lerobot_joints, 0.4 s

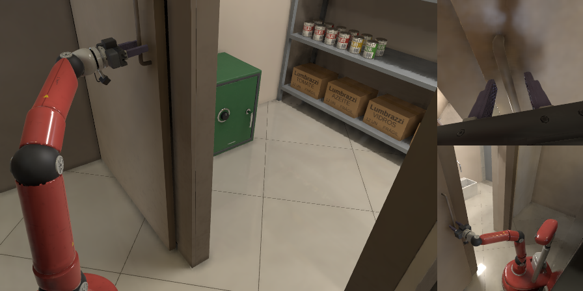R joints 0 4 14 76 -92 58 82, 607 -69 1010, 70 -70 10, 71 71 0, 45. Torso joints 80. Camera -390 -450 1363, 81 9 -57, 14 -99 4
{"j1.pos": 0.3, "j2.pos": 4.2, "j3.pos": 14.2, "j4.pos": 75.9, "j5.pos": -91.8, "j6.pos": 58.1, "j7.pos": 81.9, "grip.pos": 41, "t1.pos": 80.0}

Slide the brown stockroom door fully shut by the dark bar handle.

{"j1.pos": 0.7, "j2.pos": 4.8, "j3.pos": 13.8, "j4.pos": 75.0, "j5.pos": -91.7, "j6.pos": 57.2, "j7.pos": 81.6, "grip.pos": 41, "t1.pos": 80.0}
